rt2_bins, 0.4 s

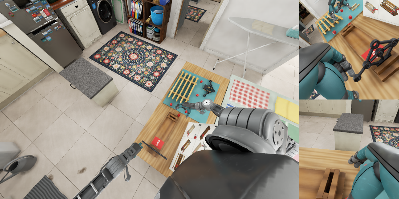R 170 -422 970, 1 49 -87, 100 -5 -2, 96, tips 15 -10 123, 24 104 125, 6 104 125, -10 40 66. L 245 35 1018, 0 0 -100, 1 100 0, 28, tips 15 -25 125, 24 -68 125, 6 -68 125, -10 -40 66. Base. Camera 200 -45 1800, 28 -31 -91, -74 -67 0

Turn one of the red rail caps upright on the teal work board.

0 130 112 114 127 125 129 0 128 128 128 128 128 128 128 128 128 128 128 128 128 128 128 128 128 128 180 128 128 128 128 128 128 128 128 128 128 128 128 128 128 128
